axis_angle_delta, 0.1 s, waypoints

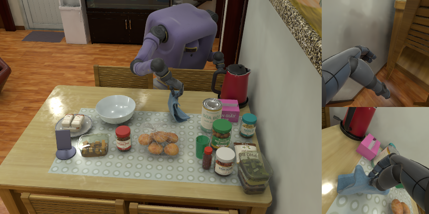R 592 -502 910, -1 -1 -100, 80 60 -1, 0, tips 16 28 106, 26 43 107, 7 43 107. L 418 82 665, 1 -54 -84, -92 -32 20, 83, tips 17 11 104, 26 -92 107, 7 -92 107. Camera 1559 -1417 1794, -62 52 -59, 64 77 0

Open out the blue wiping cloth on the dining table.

right position: -2.6 -3.0 3.0; thumb: 0.4 2.9 -1.3; index: 0.0 -1.9 -1.2; middle: 0.0 -1.1 -0.5
left position: 0.0 0.0 0.0; rotation: -0.09 -0.49 -0.87 0.7
